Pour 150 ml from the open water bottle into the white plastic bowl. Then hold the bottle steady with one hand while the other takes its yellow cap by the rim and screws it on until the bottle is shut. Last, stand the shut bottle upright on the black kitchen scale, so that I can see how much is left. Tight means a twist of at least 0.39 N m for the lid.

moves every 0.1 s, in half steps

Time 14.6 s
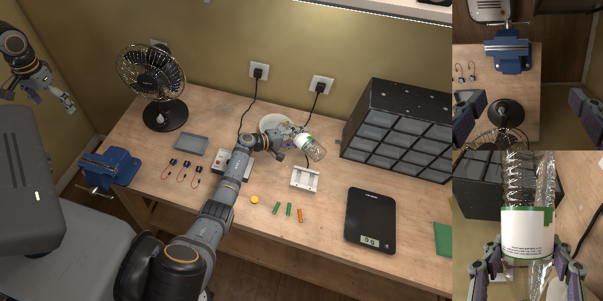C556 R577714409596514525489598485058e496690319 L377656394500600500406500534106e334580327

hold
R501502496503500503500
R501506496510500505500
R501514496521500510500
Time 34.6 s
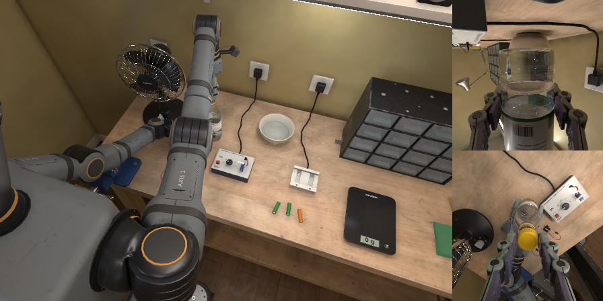C556 R492668422500600500543500410030e484629342 L495715422597518517482500598058e405666349

hold
hold
R497498492
R499498492
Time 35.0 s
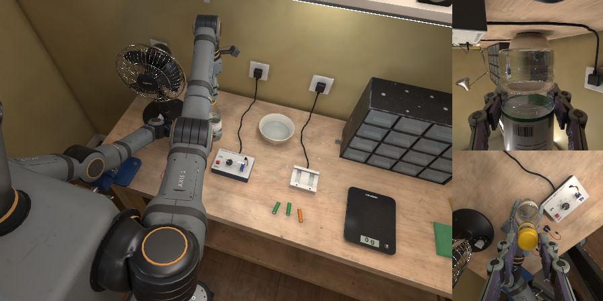C556 R492668422500600500543500410030e484629342 L495715422597518517482500598058e405666349

hold
hold
hold
R498498494
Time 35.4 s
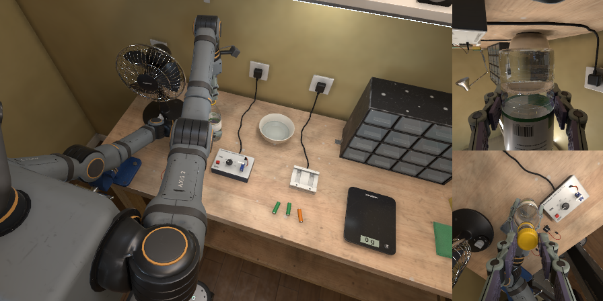C556 R492668422500600500543500410030e484630342 L495715422597518517482500598058e405666349

R496502495
R494506496498500501500
R494510496
R494512496
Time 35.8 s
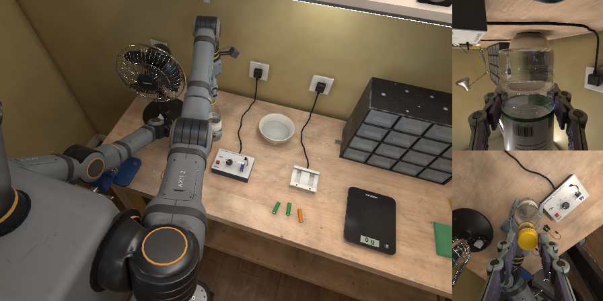C556 R492669422500600499543499410030e484629342 L495715422597518517482500598058e405666349

R494512496
R496514495
R498514494
R498512494
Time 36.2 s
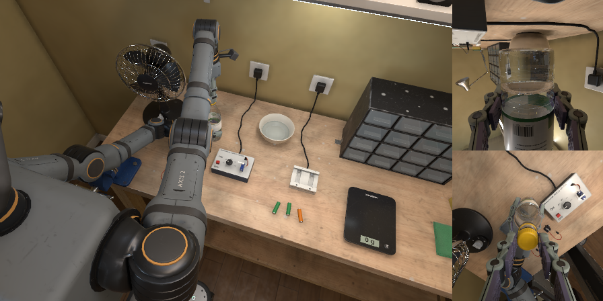C556 R491671422500600499543499410030e483630342 L495715422597518517482500598058e405666349

R500512494
R500514494
R500516494
R498496494 L498494494500500500500
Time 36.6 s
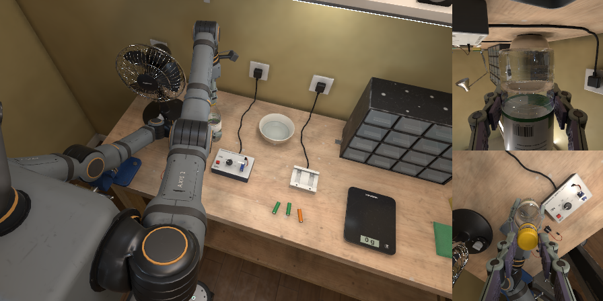C556 R491672422500600500543500410030e483630342 L495716422597519517482501598058e405666349

hold
R497494492
hold
hold
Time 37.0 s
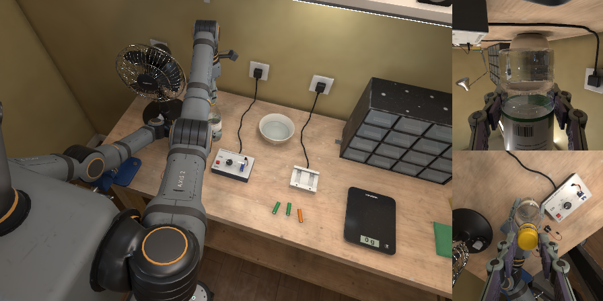C556 R491671422500600499543499410030e483630342 L495716422597518517482501598058e405666349

hold
R500498494
R502496495502500499500
R502494495
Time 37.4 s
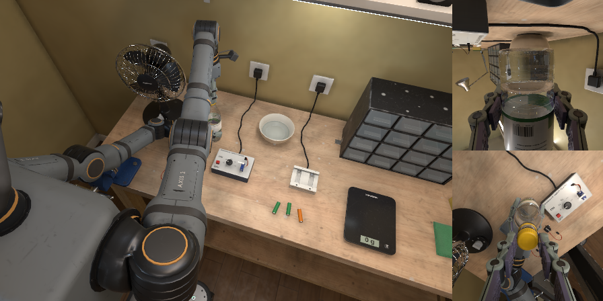C556 R491672422500600500543500410030e483630342 L495716422597518517482501598058e405666349

hold
R501498496
R501500496
R501504496
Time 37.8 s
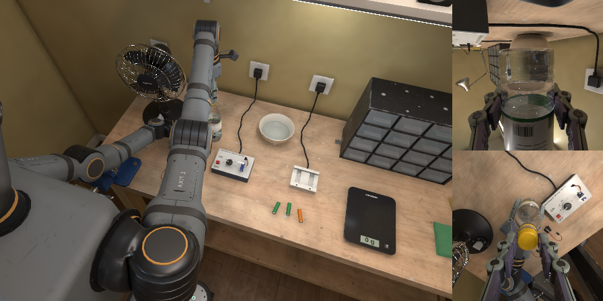C556 R492671422500600500543500410030e483630342 L495716422597518517482501598058e405666349

R500506494
R500510494
R498510494
R498510494
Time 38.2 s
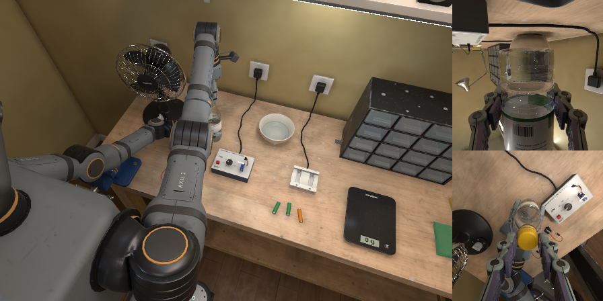C556 R492673422500600500543500410030e483631342 L495716422597518517482501598058e405666349

R498508494
R498508494
R498510494
hold
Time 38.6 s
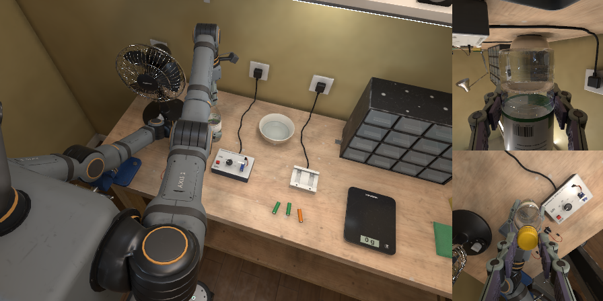C556 R492674422501600500543499410030e483631342 L495716422597519517482501598058e405666349

R500498494 L498494494500500500500
hold
hold
hold
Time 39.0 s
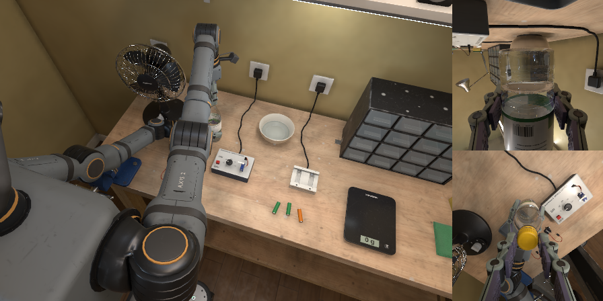C556 R492674422501600500543499410030e483631341 L495716422597519517482500598058e405666349

R499498496
R499498496
R499498496503502501500
R499500496503516501500
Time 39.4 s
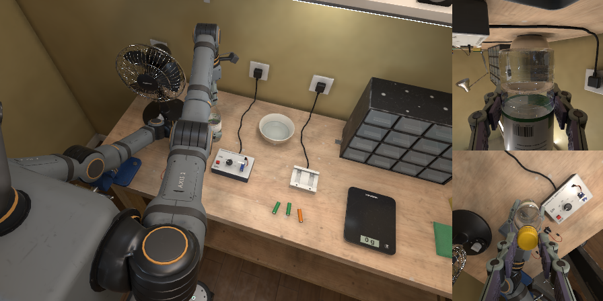C556 R492674422501600500543499410030e483631342 L495716422597519517482501598058e405666349

R499500496503538501500
R499500496503570501500
R499500496503598501500
R499500496503622501500
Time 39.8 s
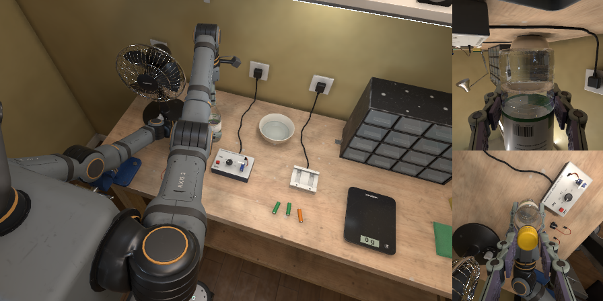C556 R492674422500600500513500401030e483631341 L495716422597519517482500598058e405666349

R499500496503636501500
R499500496503646501500
R499500496503650501500
R498502494503652501500
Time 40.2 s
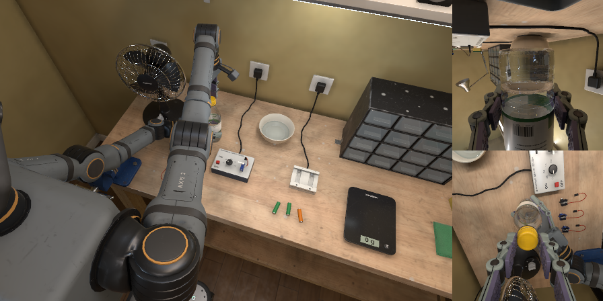C556 R492674422500600500440500420030e483631341 L495716422597519517482501598058e405666349

R498500494501652502500
R498500494501652502500
R499500496501652502500
R498500494501652502500
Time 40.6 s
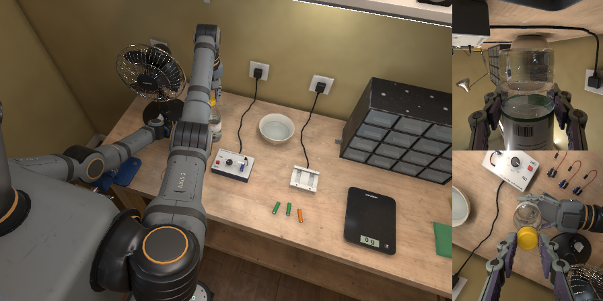C556 R492674422500600500400500491030e483632341 L495717422597519517482501598058e405666349

R498500494501652502500 L499494496
R498500494501652502500
R498500494501652502500
R498500494501652502500
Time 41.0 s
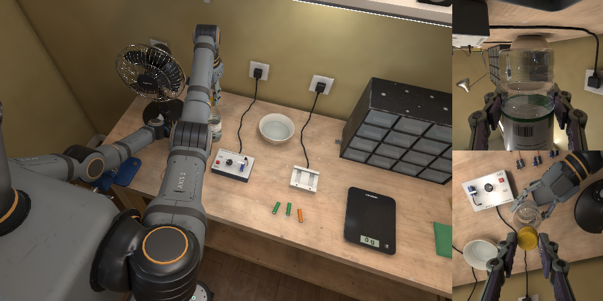C556 R492674422501600500426501568030e483631341 L495717422597519517482501598058e405666349

R498500494501652504500
R498500494503652503500
R498502494503650503500
R498500494503644501500
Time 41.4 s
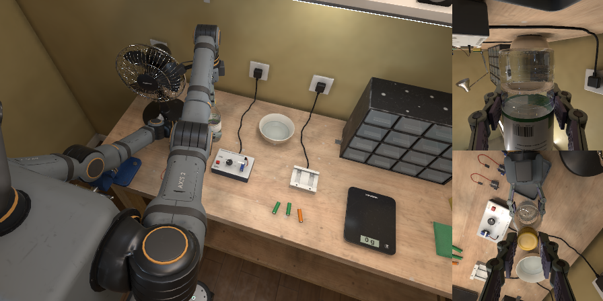C556 R492675422501600500501500600030e483632341 L495717422597519517482500598058e405666349

R499500496503636501500
R499500496503622501500
R499500496503606501500
R499500496503586501500
